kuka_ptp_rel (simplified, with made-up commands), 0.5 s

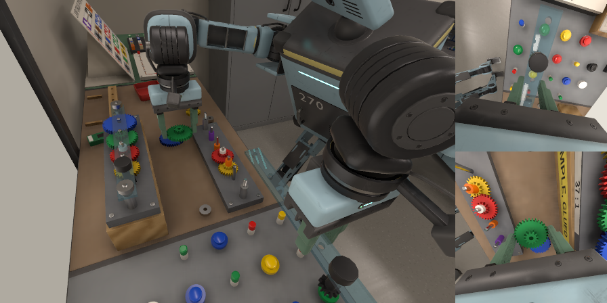R joints 131 32 -85 92 98 -99 -13, 546 -153 95, 0 0 -100, 96 -29 0, 66. L joints 151 38 -104 82 -69 97 115, 570 254 172, 0 0 -100, 96 -30 0, 29. Torso joints 334. Base. Camera 771 291 458, -50 -56 -66, -77 63 5

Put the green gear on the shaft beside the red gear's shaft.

R: PTP_REL {A1 1.05, A2 -1.06, A3 2.23, A4 13.54, A5 3.42, A6 0.03, A7 13.73}
R: GRIP(54.3)
L: PTP_REL {A1 0.06, A2 -0.08, A3 0.03, A4 -0.15, A5 0.03, A6 0.09, A7 -0.05}
L: GRIP(17.7)
